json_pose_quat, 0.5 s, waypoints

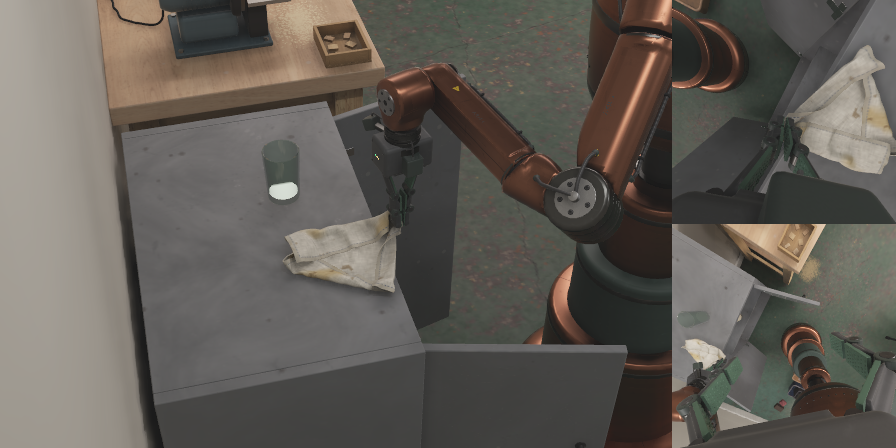R 502 94 1326, 0 0 -100, 0 -100 0, 138. L 358 475 945, 0 1 -100, 56 83 1, 2. Camera -309 1710 2177, 41 -62 -67, -85 -53 -3
{"right": {"position": [0.502, 0.094, 1.326], "rotation": [0.000, -1.000, 0.000, 0.001], "gripper": 0.138}, "left": {"position": [0.358, 0.475, 0.945], "rotation": [0.000, -0.290, -0.957, -0.004], "gripper": 0.002}}

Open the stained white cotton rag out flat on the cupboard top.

{"left": {"position": [0.405, 0.546, 1.126], "rotation": [-0.027, -0.476, -0.875, -0.083], "gripper": 0.005}}
